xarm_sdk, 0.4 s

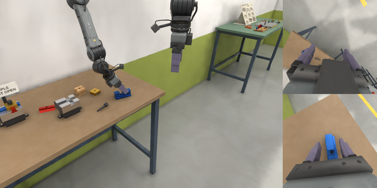R 321 -52 53, -34 48 -81, 81 58 1, 60. L 593 244 353, 0 0 -100, 100 -8 0, 94. Base. Camera 1291 230 644, -83 -15 -53, -17 99 -1
right.set_servo_cartesian([321.2, -51.6, 52.9, 179.5, -36.2, 125.7])
right.set_gripper_position(543)
left.set_servo_cartesian([593.4, 243.6, 353.2, 180.0, 0.0, 85.2])
left.set_gripper_position(850)
base.move(0.0, 0.0, 0.0)

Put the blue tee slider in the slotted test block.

right.set_servo_cartesian([321.7, -52.0, 53.0, 179.5, -36.1, 125.7])
right.set_gripper_position(181)
left.set_servo_cartesian([593.5, 243.5, 353.2, 180.0, 0.1, 85.2])
base.move(0.0, 0.1, 0.0)
